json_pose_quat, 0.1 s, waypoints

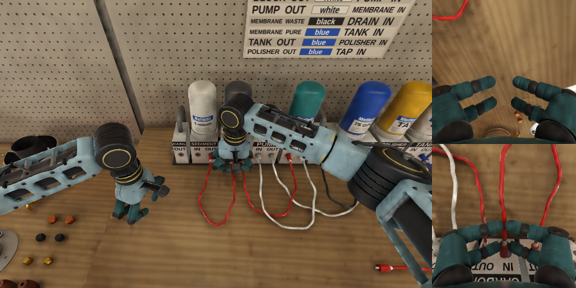R 522 -48 72, 2 0 -100, -2 100 0, 2, tips 19 -8 109, 19 9 109, -19 13 108, -19 -13 108. L 392 184 86, 0 0 -100, -93 37 0, 22, tips 19 19 109, 19 -19 109, -19 -18 109, -19 19 109. Base. Head 0 45. Camera 136 1 570, 71 0 -71, 0 -100 0
{"right": {"position": [0.522, -0.048, 0.072], "rotation": [0.010, -0.012, 1.000, -0.001], "gripper": 0.002, "thumb": [0.019, -0.008, 0.109], "index": [0.019, 0.009, 0.109], "middle": [-0.019, 0.013, 0.108], "ring": [-0.019, -0.013, 0.108]}, "left": {"position": [0.392, 0.184, 0.086], "rotation": [0.001, 0.562, -0.827, 0.002], "gripper": 0.022, "thumb": [0.019, 0.019, 0.109], "index": [0.019, -0.019, 0.109], "middle": [-0.019, -0.018, 0.109], "ring": [-0.019, 0.019, 0.109]}, "base": [0.000, 0.000, 0.000], "head": [-0.001, 0.785]}

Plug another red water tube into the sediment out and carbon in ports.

{"right": {"position": [0.529, -0.043, 0.058], "rotation": [0.010, 0.002, 1.000, -0.002], "gripper": 0.000, "thumb": [0.019, -0.005, 0.108], "index": [0.019, 0.005, 0.107], "middle": [-0.019, 0.010, 0.107], "ring": [-0.019, -0.010, 0.107]}, "left": {"position": [0.360, 0.198, 0.067], "rotation": [0.002, 0.653, -0.757, 0.002]}, "head": [0.000, 0.782]}
